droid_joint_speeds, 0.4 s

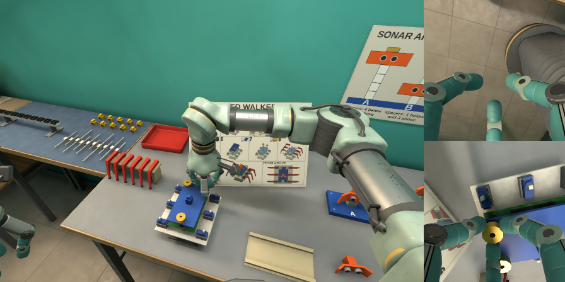R joints 86 25 -89 96 -128 109 109, 504 -91 115, -1 0 -100, -29 96 0, 22, tips 0 -19 146, 14 7 146, -21 10 147. L joints 133 62 -124 134 -103 97 -40, 343 290 225, 0 0 -100, 25 -97 0, 30, tips 0 24 147, 20 -12 146, -20 -11 146. Torso joints 355. Base. Head -13 38. Camera 110 -19 602, 76 -18 -62, -23 -97 0

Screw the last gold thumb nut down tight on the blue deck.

[0.16, 0.00, 0.03, 0.01, 0.10, 0.12, -0.06, 0.80, 0.000, -0.006, 0.001, 0.011, 0.006, 0.001, 0.003, 0.000, 0.000, 0.00, 0.00, 0.00, 0.00, 0.00, 0.00, 0.00, 0.78, 0.000, 0.000, 0.000, 0.000, 0.000, 0.000, 0.000, 0.000, 0.000, 0.000, 0.000, 0.000, 0.000, 0.00, 0.00]
